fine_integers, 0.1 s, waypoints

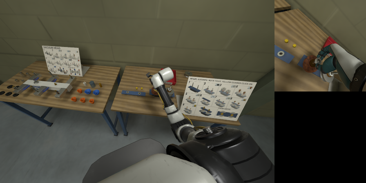R 498 -387 135, 0 0 -100, 88 -47 0, 18, tips 15 29 124, 24 63 125, 7 62 125, -10 43 56, -22 42 51. Base. Head -22 50. Camera 63 -33 692, 59 -24 -77, -37 -93 0
49826,-38746,13528,26902,16142,0,1817,1503,2941,12390,2403,6340,12491,668,6175,12528,-1026,4291,5603,-2177,4189,5073,0,0,0,-3841,8719

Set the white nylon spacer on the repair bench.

49871,-38639,14455,26904,16150,-4,394,1539,3819,12178,2349,5981,12400,641,5697,12359,-970,4167,5642,-2101,4107,5119,1,0,2,-3800,8716
